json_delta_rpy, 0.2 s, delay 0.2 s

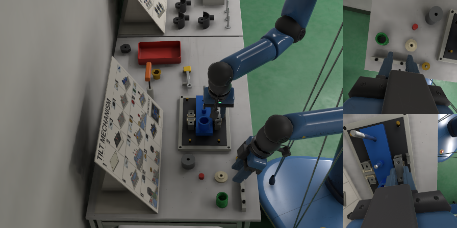R 465 -123 71, -9 -18 -98, -90 43 0, 19. L 524 128 81, 39 -18 -90, -42 -91 0, 35. Base. Camera 999 860 1286, -24 -63 -74, -92 39 -4

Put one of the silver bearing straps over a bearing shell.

{"right": {"position": {"x": -0.1, "y": 0.5, "z": -0.4}, "rotation": {"roll": 0.9, "pitch": 1.0, "yaw": 0.2}, "grip": 0.10}}
